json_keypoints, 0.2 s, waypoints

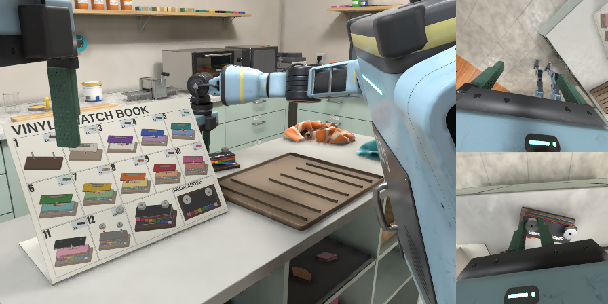R 534 -579 59, 1 0 -100, -42 -91 0, 26. L 450 301 335, 1 0 -100, 0 -100 0, 110. Base. Camera 230 571 434, 18 -94 -30, -98 -19 0
{"right": {"points": [533.0, -579.1, 179.0, 543.2, -558.1, 59.1, 524.1, -599.6, 58.9]}, "left": {"points": [449.5, 300.8, 455.5, 450.3, 235.9, 335.4, 450.5, 365.9, 335.5]}, "base": [0.0, 0.0, 0.000]}

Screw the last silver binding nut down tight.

{"right": {"points": [533.0, -580.0, 172.0, 540.3, -571.4, 52.1, 527.0, -586.5, 51.9]}, "left": {"points": [450.4, 300.5, 455.2, 450.8, 235.4, 335.2, 450.9, 365.4, 335.1]}, "base": [0.0, 0.1, 0.000]}
